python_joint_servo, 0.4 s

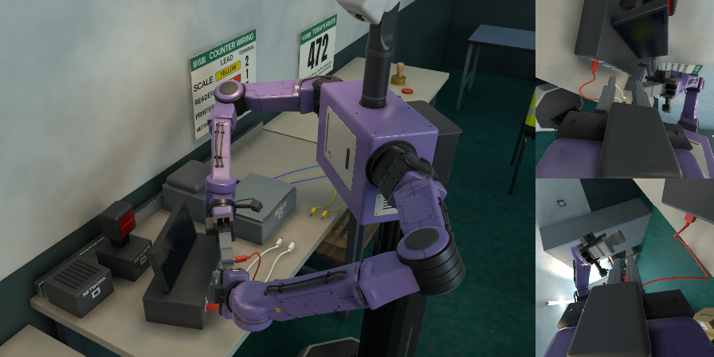R joints 87 27 70 104 -15 -5 11, 451 141 188, 10 93 -36, -10 -35 -93, 11. L joints 118 72 37 106 1 -49 -13, 482 214 181, 18 -86 -47, -15 -50 85, 32. Torso joints 844. Base. Camera 603 1085 992, -22 -83 -52, -97 25 1
right.servo_j([1.512, 0.470, 1.219, 1.809, -0.253, -0.095, 0.186])
right.gripper.move(0.011)
left.servo_j([2.053, 1.257, 0.639, 1.857, 0.022, -0.858, -0.230])
left.gripper.move(0.032)
torso.move(0.844)
base.move(0.000, 0.000, 0.000)

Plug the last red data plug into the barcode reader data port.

right.servo_j([1.546, 0.318, 1.233, 1.635, -0.200, -0.143, 0.242])
right.gripper.move(0.000)
left.servo_j([1.813, 1.298, 0.758, 1.710, 0.500, -1.159, -0.356])
